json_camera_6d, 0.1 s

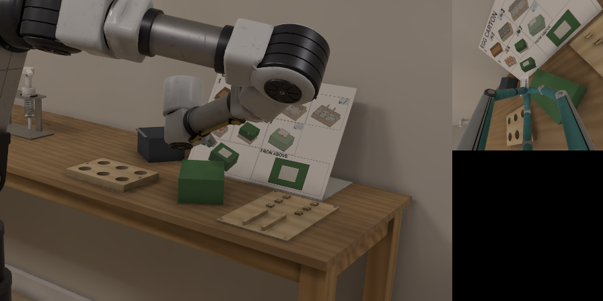R -63 -28 1582, 7 26 96, -14 96 -25, 0, tips 0 -6 199, 4 3 199, -5 2 199. Base. Camera 553, 5 -96 -27
{"arm": {"position": [-0.063, -0.028, 1.582], "rotation": [0.987, 0.121, -0.107, -0.144, 0.957, -0.252], "gripper": 0.000, "thumb": [0.000, -0.006, 0.199], "index": [0.004, 0.003, 0.199], "middle": [-0.005, 0.002, 0.199]}, "base": [0.000, 0.000, 0.000]}

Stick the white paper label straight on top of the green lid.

{"arm": {"position": [-0.065, -0.015, 1.586], "rotation": [0.944, 0.206, -0.259, -0.287, 0.899, -0.331], "gripper": 0.011, "thumb": [0.000, 0.007, 0.194], "index": [-0.012, -0.007, 0.192], "middle": [0.013, -0.008, 0.191]}, "base": [0.000, 0.000, 0.000]}
